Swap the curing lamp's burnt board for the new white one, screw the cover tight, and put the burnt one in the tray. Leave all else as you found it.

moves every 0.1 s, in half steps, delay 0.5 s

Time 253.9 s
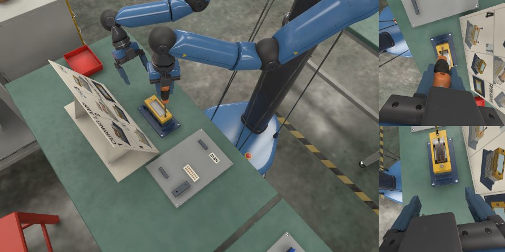C561 R456719420538582457424500435092e511659467 L485689383501600500406501467031e562647390

L502504502500458500500
L498498500500484498500
L498498500500502498500
L502498500500508500500
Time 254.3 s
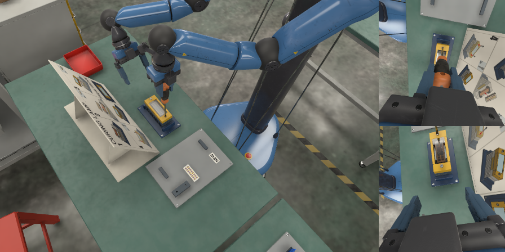C561 R456719420538582457424500435092e511659467 L485689383500600501428500430031e563648390

L504498500500508502500
L504496500
L502494500
L500494500
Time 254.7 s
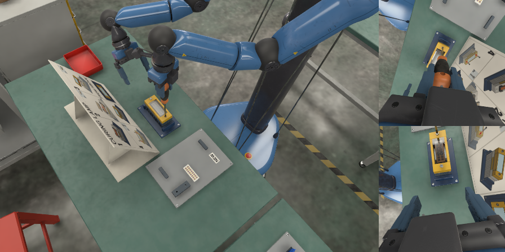C561 R456719420538582457424501435092e511659467 L485689383501600501441501419031e562647390

L500496500
hold
L500498500
hold
